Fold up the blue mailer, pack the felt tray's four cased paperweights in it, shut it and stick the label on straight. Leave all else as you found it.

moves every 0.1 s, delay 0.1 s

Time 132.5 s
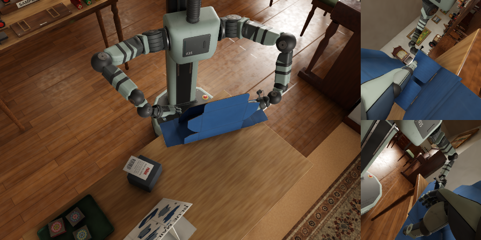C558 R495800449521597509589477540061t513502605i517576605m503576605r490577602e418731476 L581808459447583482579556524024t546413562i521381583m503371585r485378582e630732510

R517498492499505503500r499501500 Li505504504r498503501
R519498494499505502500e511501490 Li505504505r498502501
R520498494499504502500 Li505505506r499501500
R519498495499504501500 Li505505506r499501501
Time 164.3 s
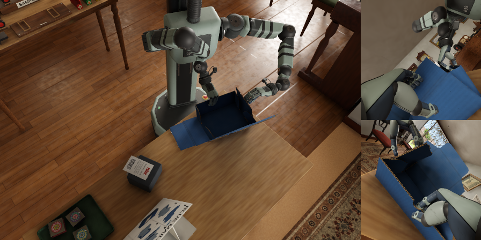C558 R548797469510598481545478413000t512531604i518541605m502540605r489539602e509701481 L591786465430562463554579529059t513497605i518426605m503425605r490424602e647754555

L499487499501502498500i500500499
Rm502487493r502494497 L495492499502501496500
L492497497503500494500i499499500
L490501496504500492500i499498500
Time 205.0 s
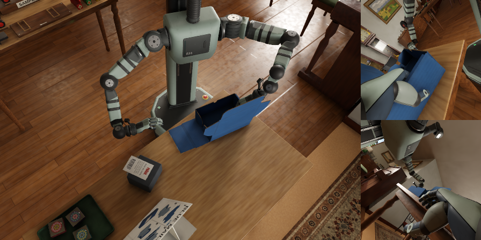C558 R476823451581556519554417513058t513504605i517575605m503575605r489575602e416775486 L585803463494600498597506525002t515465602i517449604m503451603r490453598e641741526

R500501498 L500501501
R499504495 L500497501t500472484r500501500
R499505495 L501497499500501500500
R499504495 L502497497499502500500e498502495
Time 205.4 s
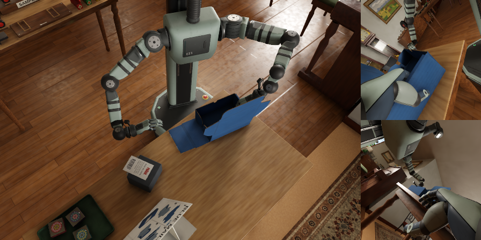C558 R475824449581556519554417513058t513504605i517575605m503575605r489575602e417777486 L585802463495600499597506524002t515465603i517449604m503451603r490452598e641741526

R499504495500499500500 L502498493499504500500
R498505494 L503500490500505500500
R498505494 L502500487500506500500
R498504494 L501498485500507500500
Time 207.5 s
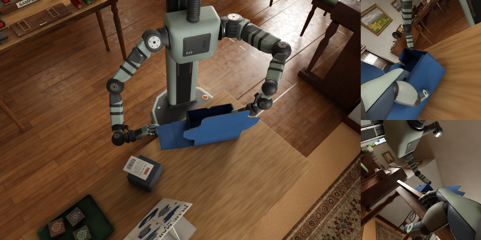C558 R474828444581556519554417513059t513504605i517575605m503575605r489575602e423783485 L574803445494600499600506503003t514465603i517449604m503451603r490452598e625738503

R504485489500502500500
R502483494
R501481496 Lt499472483m501509495
R502480497
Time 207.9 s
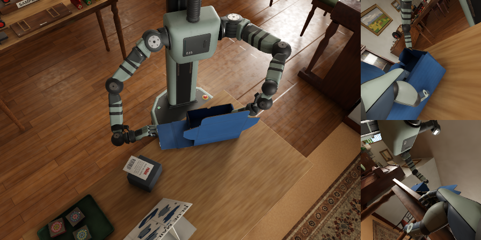C558 R475823440581556517555417512058t513504605i517575605m503575605r489575602e422780484 L574803445494600499600506503003t514465603i517449604m503451603r490452598e625738503

R502479498
R502479499
R503479498
R504479497
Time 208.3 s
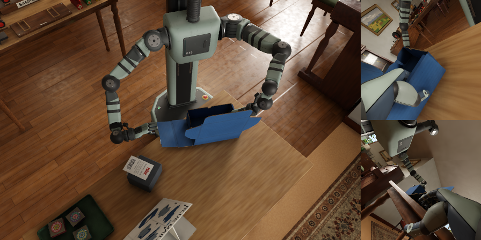C558 R476814438581556517555417512058t513504605i517575605m503575605r489575602e418774483 L574803445494600499600506503003t514465603i517449604m504451603r490452598e625738503

R506480497
R508480497
R510480496
R511480495
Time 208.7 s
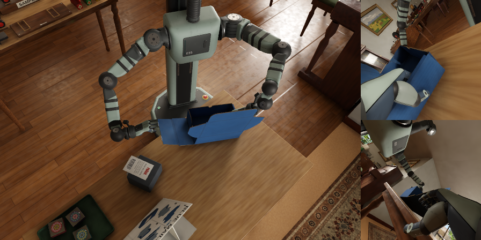C558 R478805437581556517555417512058t513504605i517575605m503575605r489575602e417768481 L574803445494600499600506503003t514466603i517450604m504451602r490453598e625738503

R512481495m500500501 L500504502t498471482m500508496r500498502
R512482495
R514482495
R516483495
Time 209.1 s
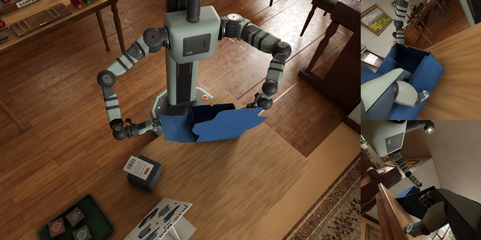C558 R483797434581556517554417511058t513504605i517575605m503575606r489575602e416762479 L574803445494600499600506503003t514467603i517450604m504452602r490452600e625738503

R517484495
R518485496m500501499 Lt498469481m501507497r500501500
R518487497500501501500
R519488497
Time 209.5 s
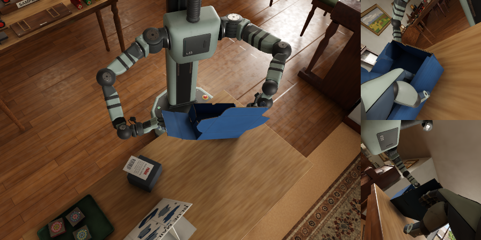C558 R490791432581556517554417511058t513504605i517575605m503575606r489575602e418756476 L574803445494600499600506503003t514468603i517451603m504452602r490451600e625738503

R519489498499500501500
R519491499
R518493499499500502500
R517495501500500503500
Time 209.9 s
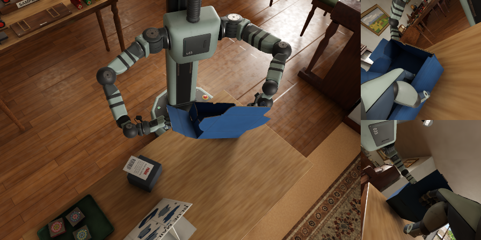C558 R498786430581557516555418512058t513504605i517575605m504574605r489575602e419751473 L575803445494600499600506503004t514468603i517451603m504452602r490452600e625738503

R516496501500500503500m500502500 Lt498468481i500519491m500506497r500501500
R514497502499500503500
R512498502499500503500
R510498502m500502500
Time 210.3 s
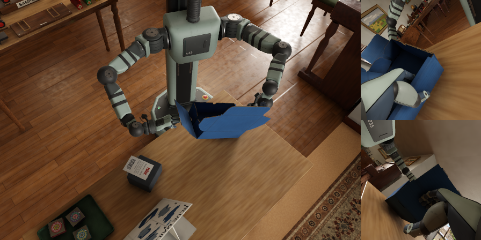C558 R504785430578560516559420512058t513504605i517575605m504574605r489575602e421747471 L574803445493600499600507503004t514468603i516451603m504452602r490453600e625738503

Li501520490r500501500
R502500501500500501500
Rm499502500
hold
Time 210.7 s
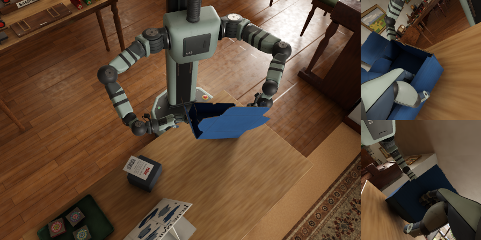C558 R507785430577561516560421512059t513504605i517575605m504575605r489575602e422746470 L574803445494600499600506503004t513468603i516451603m504452602r490454600e625738503

R500499501
R494500499500500500500 L499503501500501497500
R487501498500500499500 L498503501501501495500
R483502497m500502501 L497503500502500493500
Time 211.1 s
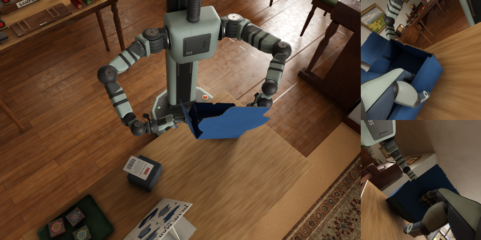C558 R505785430577561516560421512059t513504605i517575605m503575605r489575602e422746470 L574803445496600499600504503004t513468603i516451603m504451602r490454600e625738503

R481503497500500499500 L497503500502500492500e489498491
R481504497500500499500 L498503501502500490500
R481504497500500499500m500501500 L498503501502500489500
R482504497500500498500 L498503501503501489500i500519491m500506498r500501500
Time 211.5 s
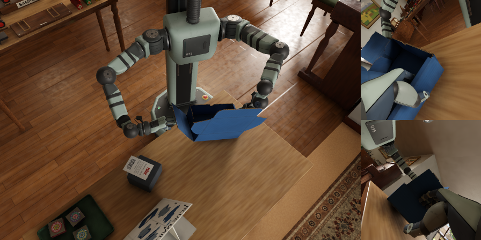C558 R497786428579560516559420512059t513504605i517575605m503576606r489575602e420750473 L573803445507600502600493503004t513468603i516451603m504451602r490454600e621736500

R483505497 L498503501503501489500
R484505497501500499500m500500499 L498504501502500489500
R486504498 L498503502502500490500i498517492r500502500
R489503499500500499500 L499503502502501491500
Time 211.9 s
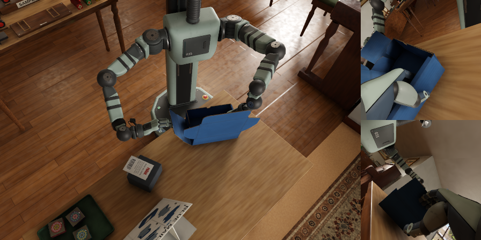C558 R489789427580558517557418511059t513504605i517575605m503575605r489575602e419756474 L572803444522597505597478503004t513468603i519451603m504452602r490454600e615732496

R492502500 L500503502502501493500t498467480i497515493m500505498r500503499
Li495513495
R500500501 L501503502
Lt500468481i497516493
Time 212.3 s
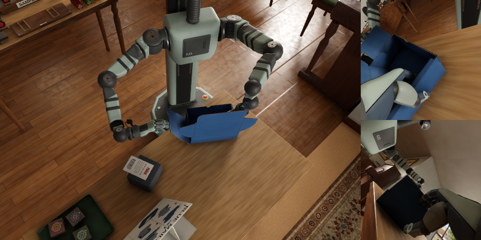C558 R486790426580557516556418512059t513504605i517575605m503575605r489575602e419760475 L572803445528596507596472502004t512468603i519450604m504451603r489454601e611730494

hold
Rm501501501 L501503501500500498500i499518492m500506498r501505498
hold
Li501519491
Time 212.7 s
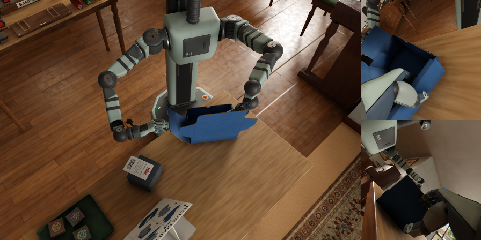C558 R486790426580557516556418512059t513504605i517575605m504576605r489575602e419760475 L572803445529596507596471502004t511468603i514451603m504450603r489453601e611730494

Li503521489r501506497
Li502520490
Lt502468481i500518491
R502498502m500500499 Lt502468481i499517492r501505498
